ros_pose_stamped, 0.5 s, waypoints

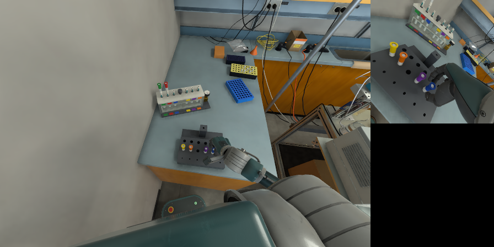R 329 -217 76, 5 2 -100, 100 -7 4, 29, tips 15 25 124, 24 69 125, 6 69 125, -10 40 66, -22 39 60. Base. Head -13 58. Camera 118 -20 737, 52 -11 -85, -22 -98 0
pose: {position: {x: 0.3290, y: -0.2173, z: 0.0762}, orientation: {x: 0.730, y: 0.683, z: 0.022, w: 0.010}}
gripper: {position: 0.0293}
thumb: {thumb_x: 0.0147, thumb_y: 0.0247, thumb_z: 0.1241}
index: {index_x: 0.0243, index_y: 0.0688, index_z: 0.1253}
middle: {middle_x: 0.0064, middle_y: 0.0691, middle_z: 0.1249}
ring: {ring_x: -0.0101, ring_y: 0.0400, ring_z: 0.0661}
little: {little_x: -0.0215, little_y: 0.0391, little_z: 0.0595}
base: {forward: 0.0000, left: 0.0000, turn_left: 0.000}
head: {pan: -0.221, tilt: 1.012}

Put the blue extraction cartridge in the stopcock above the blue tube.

pose: {position: {x: 0.3288, y: -0.2173, z: 0.0763}, orientation: {x: 0.731, y: 0.682, z: 0.022, w: 0.010}}
gripper: {position: 0.0119}
thumb: {thumb_x: 0.0157, thumb_y: 0.0322, thumb_z: 0.1233}
index: {index_x: 0.0236, index_y: 0.0620, index_z: 0.1245}
middle: {middle_x: 0.0064, middle_y: 0.0634, middle_z: 0.1240}
ring: {ring_x: -0.0101, ring_y: 0.0400, ring_z: 0.0652}
little: {little_x: -0.0213, little_y: 0.0392, little_z: 0.0595}
base: {forward: 0.0001, left: 0.0001, turn_left: 0.000}
head: {pan: -0.222, tilt: 1.012}
